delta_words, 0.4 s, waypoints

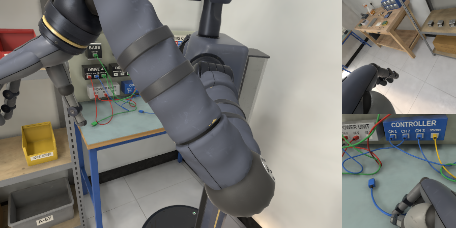R -8 645 1258, -59 74 -31, -47 0 88, 0, tips 15 41 125, 17 51 126, 6 45 63, -10 43 56, -22 41 51. L -189 185 312, 0 100 0, 100 0 3, 96, tips 15 12 123, 21 -106 124, 4 -106 125, -13 -107 122, -28 -104 102. Base. Camera 666, 4 46 89, 100 -9 0

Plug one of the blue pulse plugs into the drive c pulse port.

R open 20t499480499i497521499m500500509r500498506l501498508 L right 0 B500500500
